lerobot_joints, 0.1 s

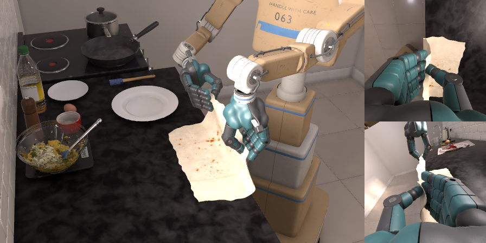R joints -17 33 120 92 -42 47, 448 -197 143, 66 72 -22, 65 -69 -31, 0, tips 0 -19 178, 43 0 182, 14 0 182, -14 0 182, -43 0 182. L joints 76 -3 29 12 -106 157, 655 28 156, -11 3 -99, 70 -71 -10, 0, tips 0 13 180, 43 -5 183, 14 -5 183, -14 -5 183, -43 -5 183. Torso joints 628. Camera 1681 374 981, -72 -40 -57, -48 88 0
{"right_j1.pos": -17.2, "right_j2.pos": 32.6, "right_j3.pos": 120.1, "right_j4.pos": 92.2, "right_j5.pos": -42.1, "right_j6.pos": 46.7, "right_grip.pos": 0, "right_thumb_x.pos": 0.0, "right_thumb_y.pos": -18.8, "right_thumb_z.pos": 177.5, "right_index_x.pos": 42.7, "right_index_y.pos": 0.0, "right_index_z.pos": 182.4, "right_middle_x.pos": 14.2, "right_middle_y.pos": 0.1, "right_middle_z.pos": 182.4, "right_ring_x.pos": -14.2, "right_ring_y.pos": 0.1, "right_ring_z.pos": 182.4, "right_little_x.pos": -42.7, "right_little_y.pos": 0.0, "right_little_z.pos": 182.4, "left_j1.pos": 75.8, "left_j2.pos": -2.8, "left_j3.pos": 28.9, "left_j4.pos": 12.1, "left_j5.pos": -105.7, "left_j6.pos": 156.7, "left_grip.pos": 0, "left_thumb_x.pos": 0.0, "left_thumb_y.pos": 12.8, "left_thumb_z.pos": 180.2, "left_index_x.pos": 42.7, "left_index_y.pos": -4.9, "left_index_z.pos": 183.3, "left_middle_x.pos": 14.2, "left_middle_y.pos": -4.9, "left_middle_z.pos": 183.3, "left_ring_x.pos": -14.2, "left_ring_y.pos": -4.9, "left_ring_z.pos": 183.3, "left_little_x.pos": -42.7, "left_little_y.pos": -4.8, "left_little_z.pos": 183.2, "t1.pos": 628.4}

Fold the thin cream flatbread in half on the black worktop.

{"right_j1.pos": -17.2, "right_j2.pos": 32.5, "right_j3.pos": 119.8, "right_j4.pos": 92.5, "right_j5.pos": -41.7, "right_j6.pos": 47.0, "right_grip.pos": 0, "right_thumb_x.pos": 0.0, "right_thumb_y.pos": -3.9, "right_thumb_z.pos": 171.7, "right_index_x.pos": 42.7, "right_index_y.pos": -6.3, "right_index_z.pos": 179.2, "right_middle_x.pos": 14.2, "right_middle_y.pos": -6.3, "right_middle_z.pos": 179.2, "right_ring_x.pos": -14.2, "right_ring_y.pos": -6.3, "right_ring_z.pos": 179.2, "right_little_x.pos": -42.7, "right_little_y.pos": -6.3, "right_little_z.pos": 179.2, "left_j1.pos": 76.3, "left_j2.pos": -2.7, "left_j3.pos": 27.9, "left_j4.pos": 12.1, "left_j5.pos": -105.0, "left_j6.pos": 156.8, "left_grip.pos": 0, "left_thumb_x.pos": 0.0, "left_thumb_y.pos": -11.1, "left_thumb_z.pos": 167.8, "left_index_x.pos": 42.7, "left_index_y.pos": 4.5, "left_index_z.pos": 179.0, "left_middle_x.pos": 14.2, "left_middle_y.pos": 4.5, "left_middle_z.pos": 179.0, "left_ring_x.pos": -14.2, "left_ring_y.pos": 4.5, "left_ring_z.pos": 179.0, "left_little_x.pos": -42.7, "left_little_y.pos": 4.5, "left_little_z.pos": 178.9, "t1.pos": 628.4}
